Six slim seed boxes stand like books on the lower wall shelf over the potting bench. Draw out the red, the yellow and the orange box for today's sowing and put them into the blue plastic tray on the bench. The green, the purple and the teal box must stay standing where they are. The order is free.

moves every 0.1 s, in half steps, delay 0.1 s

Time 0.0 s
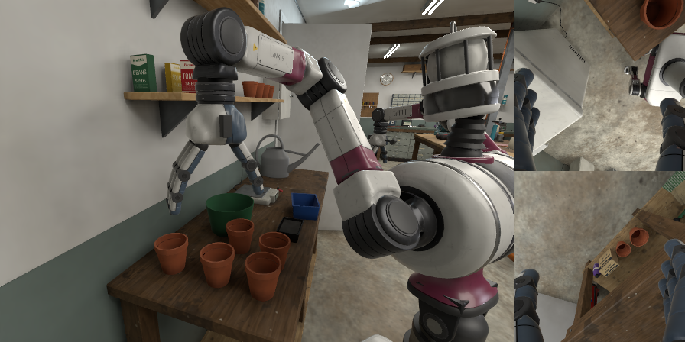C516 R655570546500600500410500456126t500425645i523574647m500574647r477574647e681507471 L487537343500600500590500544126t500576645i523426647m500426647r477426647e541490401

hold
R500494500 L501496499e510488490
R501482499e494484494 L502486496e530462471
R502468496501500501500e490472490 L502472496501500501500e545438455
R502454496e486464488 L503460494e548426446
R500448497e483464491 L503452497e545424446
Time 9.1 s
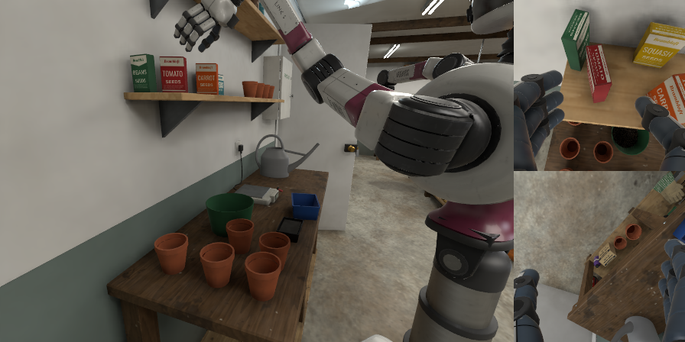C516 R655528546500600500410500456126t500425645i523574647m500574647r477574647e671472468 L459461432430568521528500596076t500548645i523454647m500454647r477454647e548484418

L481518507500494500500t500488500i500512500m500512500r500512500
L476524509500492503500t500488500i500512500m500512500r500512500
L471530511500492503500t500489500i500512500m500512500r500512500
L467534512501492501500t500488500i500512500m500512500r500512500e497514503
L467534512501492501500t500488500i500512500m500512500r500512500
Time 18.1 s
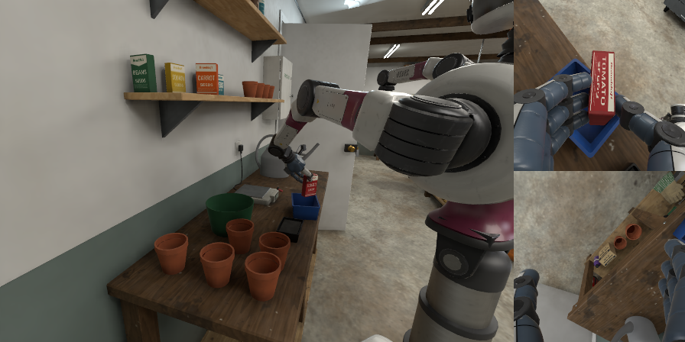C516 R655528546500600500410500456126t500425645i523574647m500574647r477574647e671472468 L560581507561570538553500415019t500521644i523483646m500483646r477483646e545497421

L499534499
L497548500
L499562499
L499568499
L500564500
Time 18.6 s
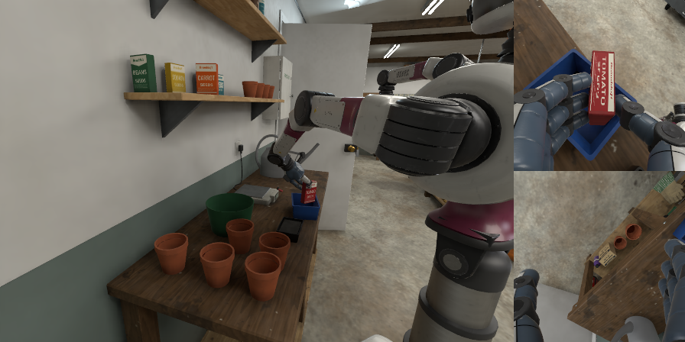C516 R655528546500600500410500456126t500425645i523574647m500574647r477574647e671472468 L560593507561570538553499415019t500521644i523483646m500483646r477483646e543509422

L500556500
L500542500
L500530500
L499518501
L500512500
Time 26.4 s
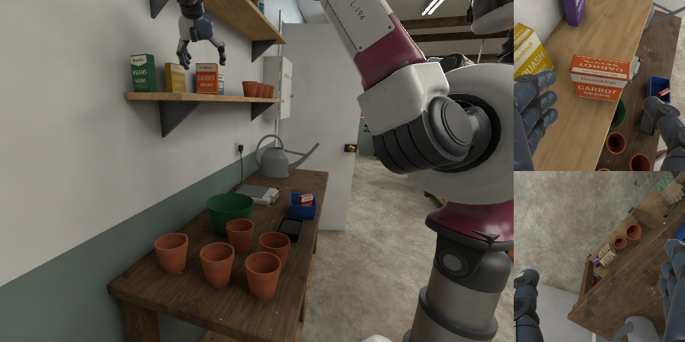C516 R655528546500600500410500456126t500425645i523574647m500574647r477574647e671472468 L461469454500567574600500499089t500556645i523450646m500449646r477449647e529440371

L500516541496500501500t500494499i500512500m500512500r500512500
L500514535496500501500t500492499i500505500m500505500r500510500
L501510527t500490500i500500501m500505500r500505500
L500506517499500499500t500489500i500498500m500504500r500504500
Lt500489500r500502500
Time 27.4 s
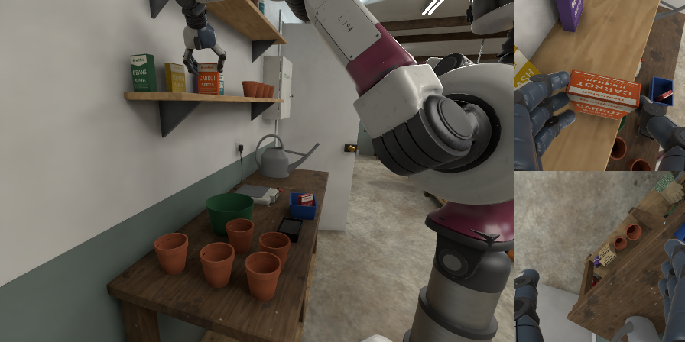C516 R655528546500600500410500456126t500425645i523574647m500574647r477574647e671472468 L461473464501569572600500499065t500544645i523463646m500461646r477469646e526446379

Li500512499m500515498
Lt500482497m500516498r500505499
L501496499
L507490496t500483498r500501500
L520484492e523486498
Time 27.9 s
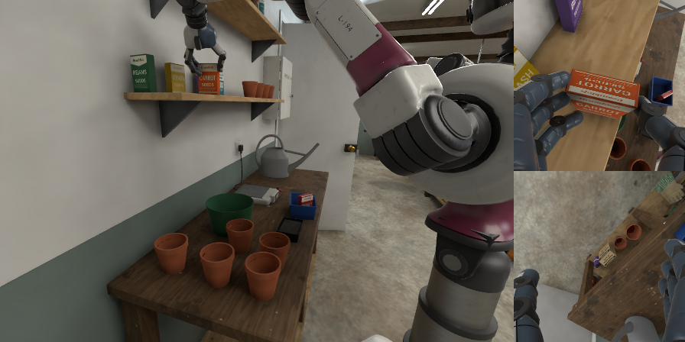C516 R655528546500600500410500456126t500425645i523574647m500574647r477574647e671472468 L461472464501569572600500499059t500541645i523462647m500465646r477476645e526446379

L531482490t500486498m500509499
L537482487t500489499i500511499m500508499r500499501
L539482485t500491500i500510499m500507500r500498501
L531488490t500493500m500506500r500498501
L521494494t500494500i500509499r500498501
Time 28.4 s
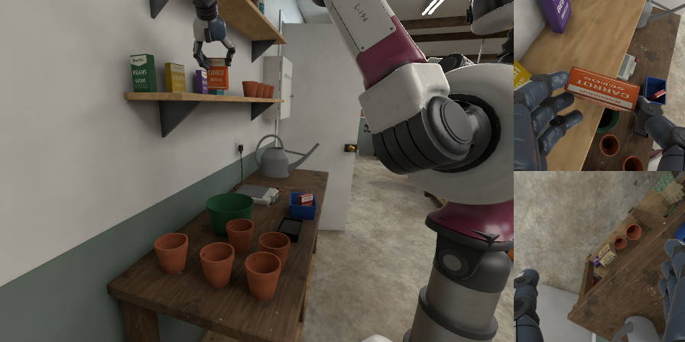C516 R655528546500600500410500456126t500425645i523574647m500574647r477574647e671473468 L470467461500569572600500499058t500542645i523462647m500466647r477475646e535439376

L510498496m500505499r500498500
Li500510498m500504499
hold
L500498500t500492499i500511499m500505499
Lt500490499i500511499r500501500
Lt500488499m500506499r500502500
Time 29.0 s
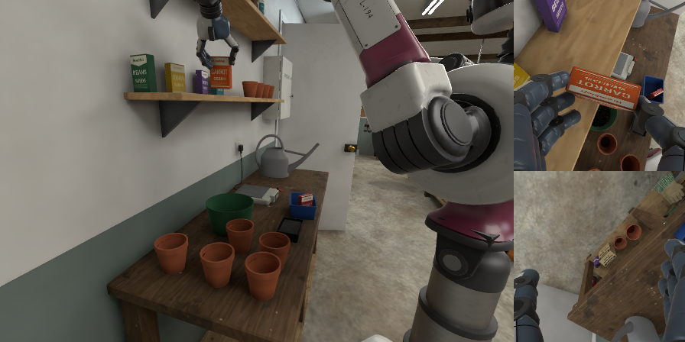C516 R655528546500600500410500456126t500425645i523574647m500574647r477574647e671472468 L471467460501569572600500499059t500543645i523463647m500466647r477473646e537438375

Le488496481
Lt500489499e478494468
Le474494464
L504498502501500501500t500490499m500505499r500499500
L517496509504500502500e503492483
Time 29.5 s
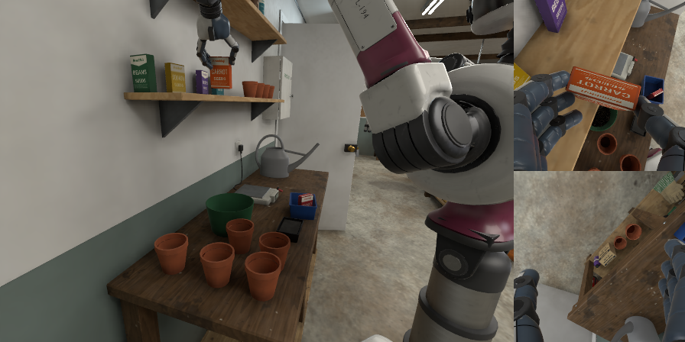C516 R655528546500600500410500456126t500425645i523574647m500574647r477574647e671473468 L471467460501570572600500499058t500543645i523463647m500466647r477475646e533438370

L535494519508500500500t500491499i500510498e520486486
L553488530513498499500
L570486539516496499500
L585486546520496501500
L588496552520496501500t500490499
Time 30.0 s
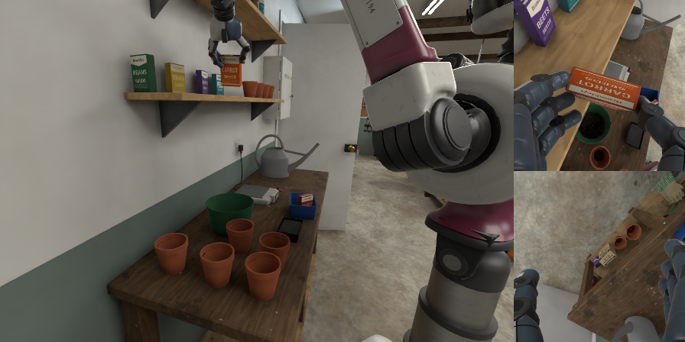C516 R655528546500600500410500456126t500425645i523574647m500574647r477574647e671472468 L484465468499562579600500501059t500543645i523463647m500466647r477474646e543433366

L584510550516496499500
L575532550510496499500
L568552551506496500500
L564566553503496500500
L562574551503496500500e522510532
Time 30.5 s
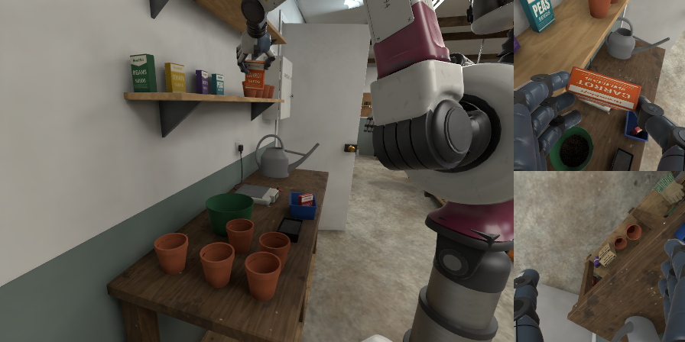C516 R655528546500600500410500456126t500425645i523574647m500574647r477574647e671472468 L503472482495553585600500505059t500543645i523463647m500466647r477474646e552431368

L561578550500496500500e512512533
L560578548500494500500e501514533
L558576550500494500500e498516535
L559578551
R500500500 L561578553500496500500
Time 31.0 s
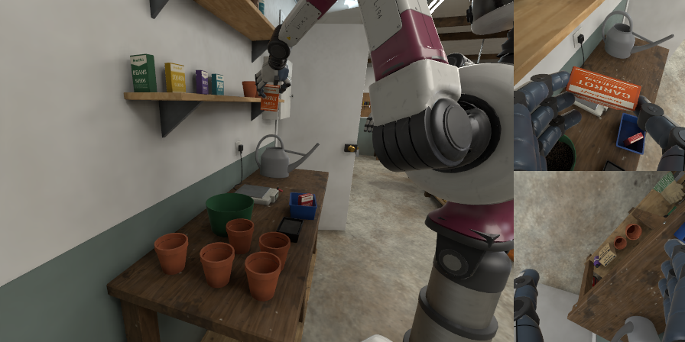C516 R655528546500600500410500456126t500425645i523574647m500574647r477574647e671472468 L519492495491553584600501510059t500543645i523463647m500466647r477474646e553436378

L561578550500496500500
L560578548500496500500
L558576550500496500500
L558576550499494499500
L561578550
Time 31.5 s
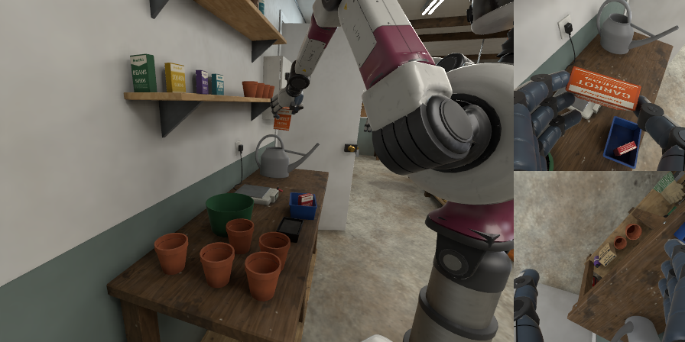C516 R655528546500600500410500456126t500425645i523574647m500574647r477574647e671472468 L533510508488553584599501513059t500543645i523463647m500466647r477474646e548443388

L560580545497498500500
L554584540493500501500e528554559
L550588532489502500500e545554556
L547592527484504498500e520558550
L543594522482506498500e476570547
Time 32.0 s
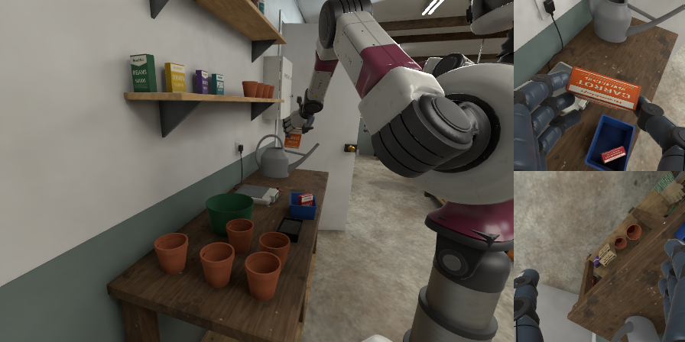C516 R655528546500600500410500456126t500425645i523574647m500574647r477574647e671472468 L548535519487559580599502514059t500543645i523463647m500466647r477474646e554460407

L540596519479508498500e456580544
L539598518479508498500
L543598520479508498500
L542592518480508499500
L534582515482506498500
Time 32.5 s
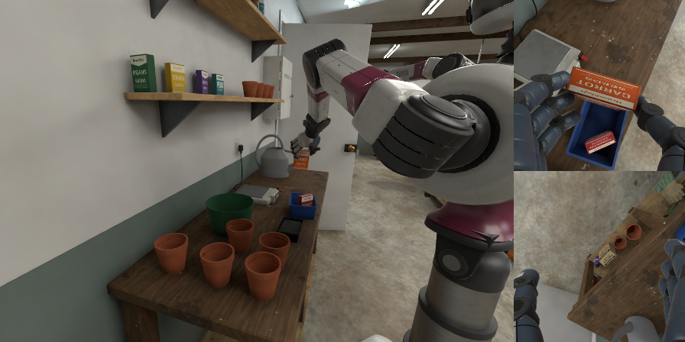C516 R655528546500600500410500456126t500425645i523574647m500574647r477574647e671472468 L559558524493572569600502509059t500543645i523463647m500466647r477474646e546479416

L525564512487506498500
L518544508492504500500
L513524505494502500500
hold
hold
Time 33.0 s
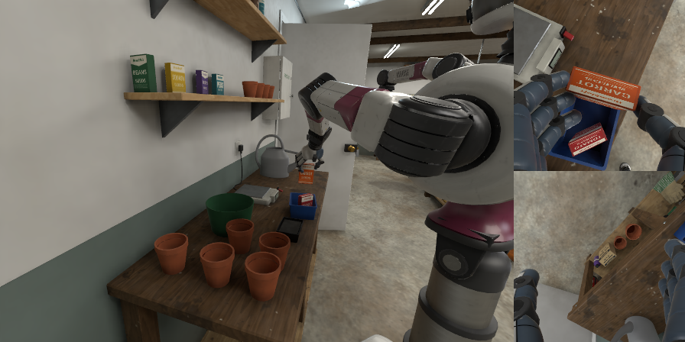C516 R655528546500600500410500456126t500425645i523574647m500574647r477574647e671472468 L565574527496580559600501505059t500543645i523463647m500466647r477474646e547496421

hold
hold
L500510500
L500522500
L501542499
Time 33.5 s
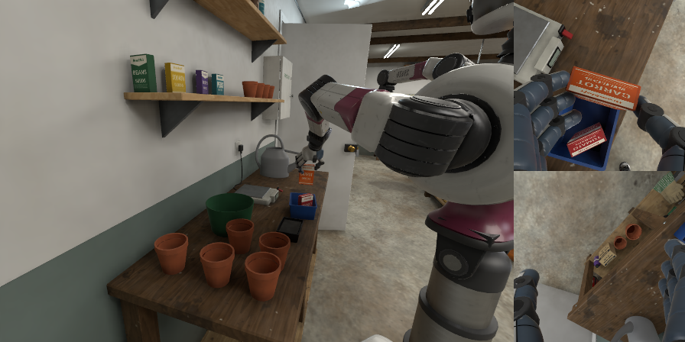C516 R655528546500600500410500456126t500425645i523574647m500574647r477574647e671473468 L565575527496580559600501505059t500543645i523463647m500466647r477474646e547497421

L500560500
L500580500
L500590500
L500586500
L500574500
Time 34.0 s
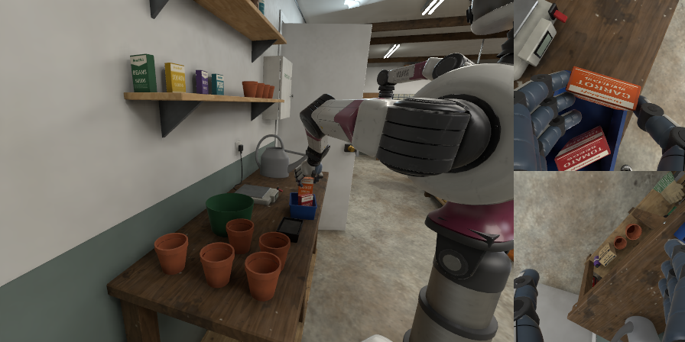C516 R655528546500600500410500456126t500425645i523574647m500574647r477574647e671472468 L565594527496581559600501505059t500543645i523463647m500466647r477474646e549509423

L500556500
L500542500
L500526500
L500516500
L500506500
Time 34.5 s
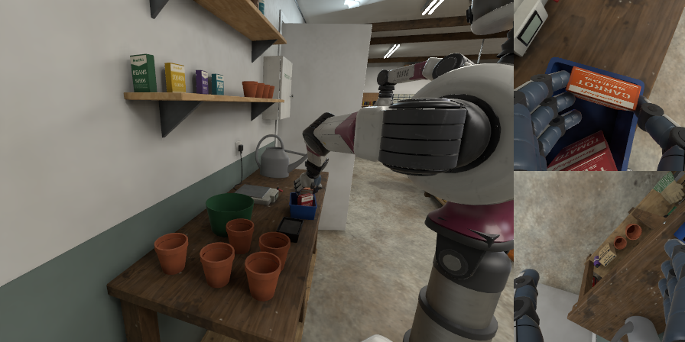C516 R655528546500600500410500456126t500425645i523574647m500574647r477574647e671473468 L565605527496580559600501505059t500543645i523463647m500466647r477474646e552521423

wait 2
Lt500495500i500505500m500503500
L500498500t500499500i500501500m500500501
Lt500502500i500499500m500498500r500498500
L500498500t500503500i500498500m500497500r500497500
L500498500t500504500i500497500m500496500r500495500
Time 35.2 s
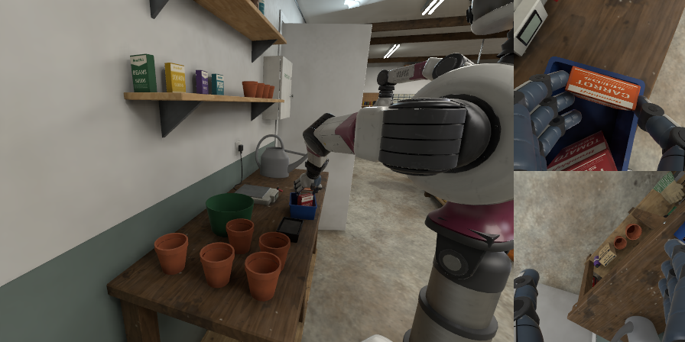C516 R655528546500600500410500456126t500425645i523574647m500574647r477574647e671473468 L565606527496580560600501505060t500543645i523461647m500466647r477474646e553522423

L500496500t500508500i500492500m500489500r500487501
L499488499t500515500i500485500m500482500r500475501
L499476496m500483499r500476500
L496454493t500507499i500491499
L493438487500498500500
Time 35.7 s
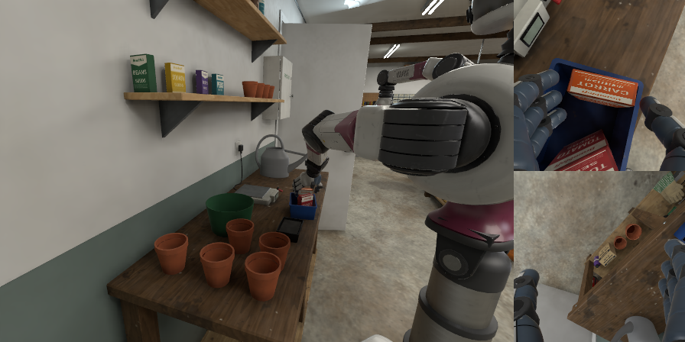C516 R655528546500600500410500456126t500425645i523574647m500574647r477574647e671473468 L565603526496580560600501505088t500556645i523448647m500450647r477452647e551519423

L482420481501494501500t500499500m500498500
L470410474503492500500r500499500
L457406469503488500500
L447406465503484500500
L443408463503482503500
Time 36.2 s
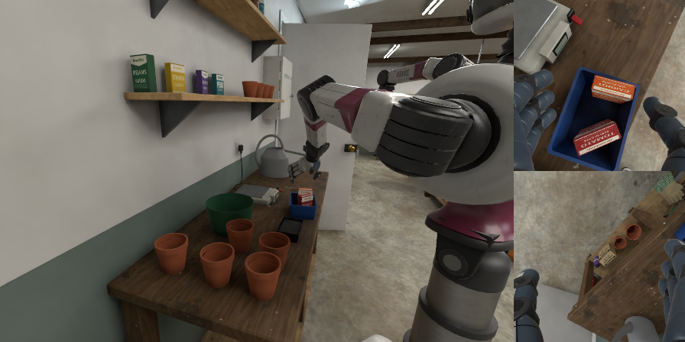C516 R655528546500600500410500456126t500425645i523574647m500574647r477574647e671473468 L558580520491578562599502512095t500557645i523445646m500444647r477445646e544488419

L442408464503482503500
L440408463504482502500
L440408463504482502500
L437408463504480502500
L439408464504480502500e486432450
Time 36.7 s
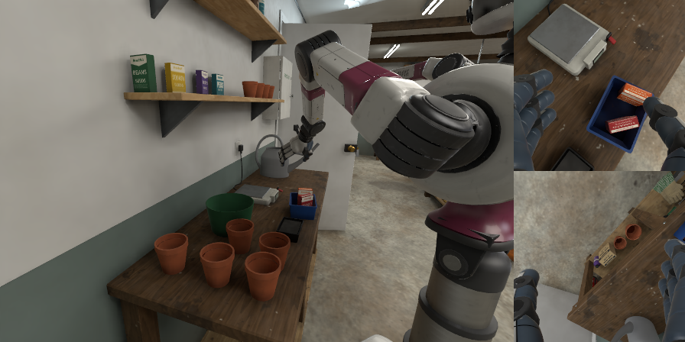C516 R655528546500600500410500456126t500425645i523574647m500574647r477574647e671473468 L544559511481576563597502526095t500557645i523445646m500444647r477445646e540470410

L439410464504480502500
L440410463503482503500
L439408464503482503500
L439408464504480502500
L439408464504480502500
